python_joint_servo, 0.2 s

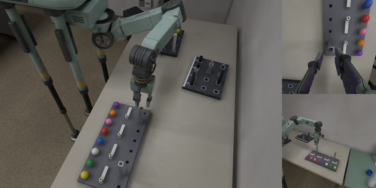R joints -15 111 76 113 65 94 -11, 516 -304 163, 0 1 -100, -100 1 0, 32. Torso joints 613. Base. Camera 667 -814 876, -19 60 -78, 96 28 -1
arm.servo_j([-0.259, 1.943, 1.328, 1.969, 1.133, 1.642, -0.190])
arm.gripper.move(0.032)
torso.move(0.613)
base.move(0.000, 0.000, 0.000)

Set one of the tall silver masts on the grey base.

arm.servo_j([-0.232, 1.911, 1.393, 2.007, 1.192, 1.579, -0.232])
